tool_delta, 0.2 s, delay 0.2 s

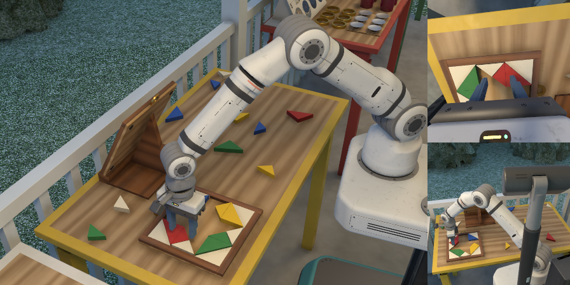R -86 901 842, 0 100 0, -88 0 48, 49. Base. Camera 960, 0 60 80, 100 1 0

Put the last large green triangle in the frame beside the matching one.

R501500495500500500500 B500500500
